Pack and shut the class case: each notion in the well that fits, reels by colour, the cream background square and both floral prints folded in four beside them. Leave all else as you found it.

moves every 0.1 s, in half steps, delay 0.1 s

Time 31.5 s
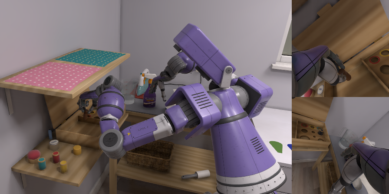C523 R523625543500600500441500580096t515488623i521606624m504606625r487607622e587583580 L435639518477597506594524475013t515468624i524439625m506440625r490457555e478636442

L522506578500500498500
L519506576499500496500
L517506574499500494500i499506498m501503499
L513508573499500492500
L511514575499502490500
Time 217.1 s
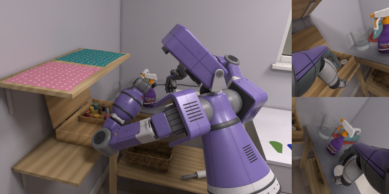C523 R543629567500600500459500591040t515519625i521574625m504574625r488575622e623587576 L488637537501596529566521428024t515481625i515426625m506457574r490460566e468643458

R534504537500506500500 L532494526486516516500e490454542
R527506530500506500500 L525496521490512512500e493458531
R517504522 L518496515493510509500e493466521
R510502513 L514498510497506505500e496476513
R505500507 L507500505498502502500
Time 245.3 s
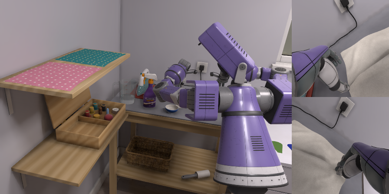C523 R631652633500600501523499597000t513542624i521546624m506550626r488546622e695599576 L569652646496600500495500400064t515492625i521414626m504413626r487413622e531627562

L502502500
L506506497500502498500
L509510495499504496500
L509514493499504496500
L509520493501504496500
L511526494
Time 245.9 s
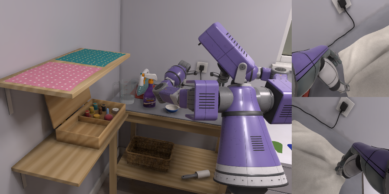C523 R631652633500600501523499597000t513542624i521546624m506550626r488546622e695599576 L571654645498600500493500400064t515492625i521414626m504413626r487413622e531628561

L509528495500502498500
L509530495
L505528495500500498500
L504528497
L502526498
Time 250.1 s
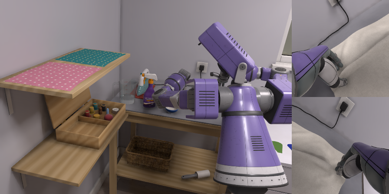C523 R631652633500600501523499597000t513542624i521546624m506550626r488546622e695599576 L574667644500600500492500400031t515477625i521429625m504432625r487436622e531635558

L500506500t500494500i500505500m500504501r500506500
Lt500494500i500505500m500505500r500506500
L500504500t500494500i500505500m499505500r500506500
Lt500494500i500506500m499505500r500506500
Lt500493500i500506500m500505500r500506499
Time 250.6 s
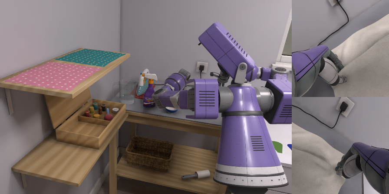C523 R631651632500600501523499597000t513542624i521546624m506550626r488546622e695599576 L574667643500600500492500400017t515470625i521437626m504439626r487446622e531635558

Lt500493500i500506500m500506500r500506499
Lt500493499i500506500m500506500
Lt500492499i500506500m500506500
Lt500491499i500507499m500506499
Li500507499m500506499
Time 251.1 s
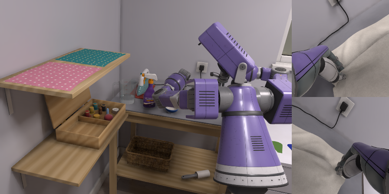C523 R631651633500600501523499597000t513542624i521546624m506550626r488546622e695599576 L574667644500600500492500400002t516463625i521445626m504447626r487452621e531635558

Lt499495499i500507498m500506499
Li500505499m500503500
Lt501483494i499509496m501505497
Lt503469487i498517493m501508495
Lt505458478i498523488m502512492
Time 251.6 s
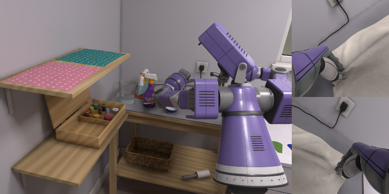C523 R631651632500600501523499597000t513542624i521546624m506550626r488546622e695599576 L574667644500600500492500400000t516463626i521447626m504449626r487453621e531635558

Lm502512493
hold
hold
hold
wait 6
R502496500 L502500500
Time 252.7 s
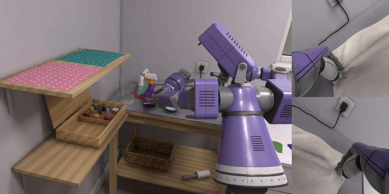C523 R631651632500600501523499597000t513542624i521546624m506550626r488546622e695599576 L574667644500600500492500400000t516461625i520446626m503450626r487453621e531635558

R504492499 L502492500
R504488501 L500480500
R506484499 L500468500
R508478499 L500460502
R510476497 L503456504
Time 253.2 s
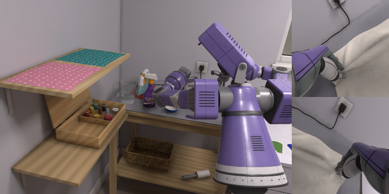C523 R632648632500600501523499597000t513542624i521546624m506550626r488546622e696598575 L574662643500600499492499400000t516461625i520446626m503449626r487453621e531634559

R510476497 L503454504
R508476499502500498500 L504452501
R508476499504500497500 L504452501502502500500
R508476499504500499500 L502452502
R508474499506500499500 L504454501506502499500
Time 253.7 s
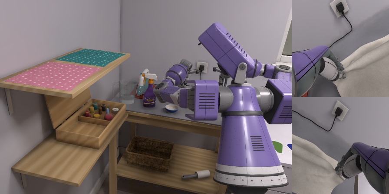C523 R635642632501600502522498597000t513542624i521546624m506550626r488546622e697595574 L574650644500600500491500400000t516461625i520446626m503449626r487453621e532628562

R506474499508500497500 L507456503508502499500
R504474497510500497500 L507456503510502499500
R504476497510500499500 L507456503512502498500
R504478497508500499500 L506462501512504498500
R504484499506500497500 L506470501510504499500
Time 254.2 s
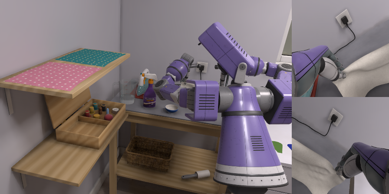C523 R636635632502599510522490597000t513542624i521546624m506550626r488546622e699593572 L576638645502600509489509401000t516461625i520446626m503449626r487453621e532624563

R502490500506500497500 L502480502506502499500
R502494500 L502488502504500499500
L502494502
Le496494499
hold
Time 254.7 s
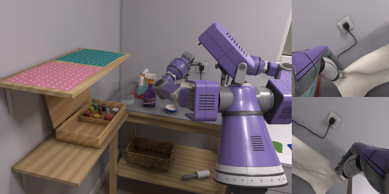C523 R637633632504599513522486597000t513542624i521546624m506550626r488546622e700592572 L577634646502599513488513402000t516461625i520446626m503449626r487453621e531623563

hold
hold
hold
hold
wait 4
R503486508504500499500 L503484506504500501500
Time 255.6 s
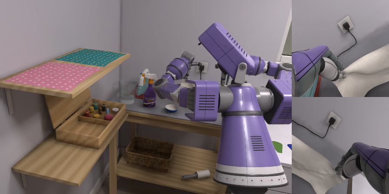C523 R637633632504599513522486597000t513542624i521546624m506550626r488546622e700592572 L577634646502599513488513402000t516461625i520446626m503449626r487453621e531622562

R506472515508500499500 L504468512508500501500
R509468521510500499500 L507462519510500501500
R508474525510500499500 L507468523510500499500
R507480531510500499500 L506474529510500499500
R507484531510500499500 L507482531510500499500
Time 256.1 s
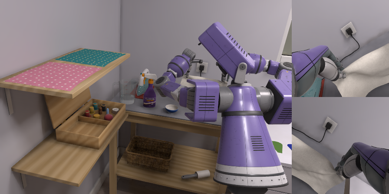C523 R638627636504598519522480596000t513542624i521546624m506550626r488546622e700590571 L578627649502598519488520403000t516461625i520446626m503449626r487453621e533619564

R505492519 L503492520508500499500
R501498506504500499500 L501496508
L500500500
hold
hold
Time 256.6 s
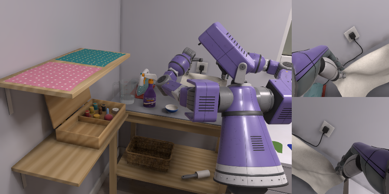C523 R639625640505597524522475594000t513542624i521546624m506550626r488546622e699590572 L579624654503597524488525404000t517461625i520446626m503449626r487453621e535618565

hold
hold
hold
hold
hold
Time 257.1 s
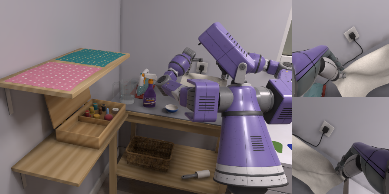C523 R639625640505597524522475594000t513542624i521546624m506550626r488546622e699590572 L579624654503597525488525404000t517461625i520446626m503449626r487453621e535618565

hold
hold
hold
hold
hold
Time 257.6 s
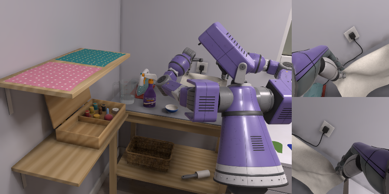C523 R639625640505597524522475594000t513542624i521546624m506550626r488546622e699590572 L579624654503597524488525404000t517461625i520446626m503449626r487453621e535618565

hold
hold
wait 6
R499502494 L499504496
R496504488498500500500 L496506488498500500500
R495508481 L493510481
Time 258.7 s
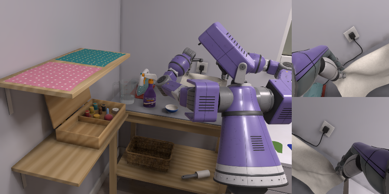C523 R639625640505597524522475594000t513542624i521546624m506550626r488546622e699590571 L579625653503597524488525404000t517461625i520446626m503449626r487453621e534618565

R494512475498500500500e505494495 L492514473498498500500
R493516469 L491518467498498500500
R491516465496500501500 L491518465496500501500
R490520463 L491522465
R490522463496500501500 L492524463496500501500
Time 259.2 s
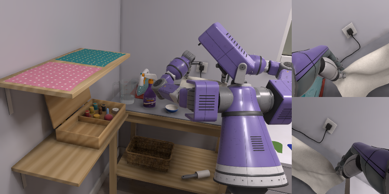C523 R637629632505597522522478595000t513542624i521546624m506550626r488546622e700590571 L577629645502597522488522403000t517461625i520446626m503449626r487453621e529623562

R493524465 L492526463496500501500e473514480
R493526465496500501500 L490526463496500501500
R491526465 L491528465
R491526467 L493528467496500501500
R491528467496500501500 L493528469
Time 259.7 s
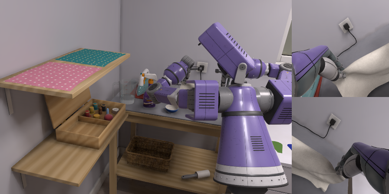C523 R635636622504598520522480595000t513542624i521546624m506550626r488546622e701592571 L575636635502598520488520403000t517461625i520446626m503449626r487453621e522627556

R493528465 L494528471
R493530467496500501500 L492528471496500501500
R491532469 L493530469
R493532469496500499500 L491530469
R493532469 L491534469496500501500
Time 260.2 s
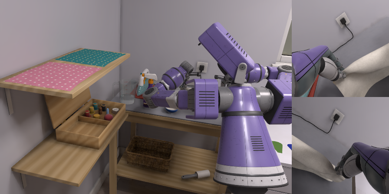C523 R633644613504598517522482596000t513542624i521546624m506550626r488546622e701595572 L573644627502598518488518402000t517461625i520446626m503449626r487453621e518632551

R493534469498500500500 L492534471
R493536469498500500500 L492534471496500501500
R496534470496500501500 L492532471
R496532472496500501500 L492532471496500501500
R494534473496500501500 L494534471
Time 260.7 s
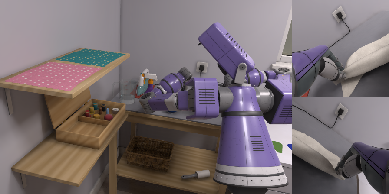C523 R631653605504599515522485596000t513542624i521546624m506550626r488546622e699599573 L571653619501599515488515402000t517461625i520446626m503449626r487453621e513637544

R494534473496500501500 L494534471496500499500
R494534473496500501500 L494532471494500499500
R494532473496500501500 L496530470
R494526475496500501500 L496526472496500501500e485502480
R495520479 L495520479
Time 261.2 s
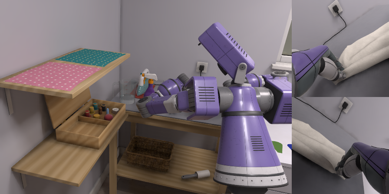C523 R629662598503599511522488597000t513542624i521546624m506550626r488546622e697604575 L569661611501599512488512401000t517461625i520446626m503449626r487453621e509640538

R496514484498500500500 L496514486498500500500
R497510490 L499508492
L499504496
R500502498
hold
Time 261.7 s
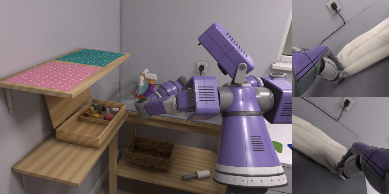C523 R628664595503599510522489597000t513542624i521546624m506550626r488546622e695606576 L568664608501599511488511401000t517461625i520446626m503449626r487453621e507641535

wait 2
R502494502 L501496504
R503490506 L503490508
R503484510 L504484512
R504478514502502502500 L504478514
R505474518 L505474518502502500500
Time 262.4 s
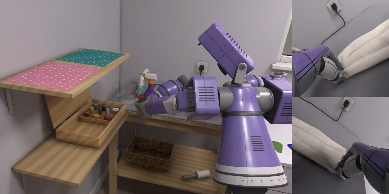C523 R629662595503599510522489597000t513542624i521546624m506550626r488546622e696605575 L569662610501599511488511401000t517461625i520446626m503449626r487453621e508640536

R505470519502500500500e509476495 L505470519
R505468521502500500500 L505468521502500502500
R503470522504500499500 L505470521502500500500
R503470522 L505472521504500499500
R503470522504500499500 L505472521
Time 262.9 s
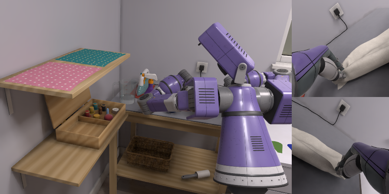C523 R630655601503599513523487597000t513542624i521546624m506550626r488546622e698600574 L570654615501599512488512402000t517461625i520446626m503449626r487453621e511637542

R505476519 L507476517504500499500
R504482516502500500500 L504480516
R503488510502500500500 L504486512502500500500
R503492508 L501492508
L501496504
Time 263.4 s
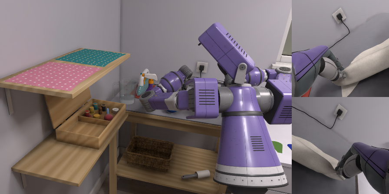C523 R631649605503599515523485596000t513542624i521546624m506550626r488546622e699597573 L572649619502599514488515402000t517461625i520446626m503449626r487453621e513635546

hold
hold
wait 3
R501492504502500500500 L503494504502500500500
R503484508 L503484508504502499500
R508474515504500499500 L506474511506502499500
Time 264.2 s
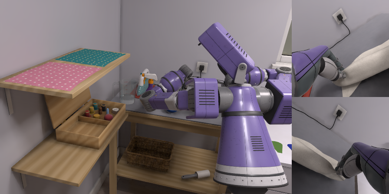C523 R631648606503599515523484596000t513542624i521546624m506550626r488546622e700597573 L572648620502599515488515402000t517461625i520446626m503449626r487453621e514635546

R511466519506500497500 L509468517506504499500
R512460525508500497500 L514462524508506499500
R514458528510500497500 L515458530510506499500
R515460532510500499500 L515460532510506499500
R517462536512500498500 L517462534512506498500
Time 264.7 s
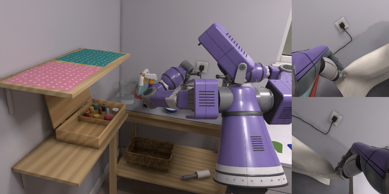C523 R634639612505598521522478595000t513542624i521546624m506550626r488546622e702593571 L574639626503598521484522404000t517461625i520446626m503449626r487453621e516632550

R518466540512500496500 L518464538514508496500e513484516
R516470540512498496500 L518466540514508496500
R518472542514498498500 L518472542514508498500
R521474543516498498500 L523474543516510496500
R523476545516498496500 L523478545516512496500
